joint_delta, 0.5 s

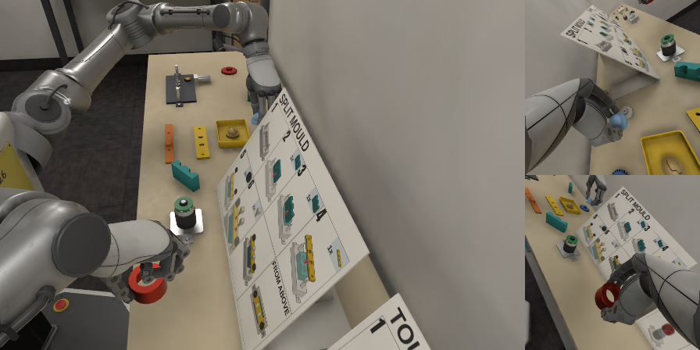R joints 112 78 -82 127 -77 56 -149, 430 -100 154, 0 0 -100, 71 71 0, 45, tips 13 18 134, 26 79 136, 7 79 135, -12 47 60. L joints 55 97 -36 107 124 -70 -31, 548 423 114, 0 0 -100, -51 86 0, 28, tips 15 -27 134, 25 -72 135, 7 -71 135, -11 -46 61. Torso joints 480. Camera 601 -385 625, -4 75 -66, 100 8 4

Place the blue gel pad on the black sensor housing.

R500500500500500500500485t496522495i499488497m500490497r500499500 L476575539583611494422486t501490498i499505499m500504499r500499499
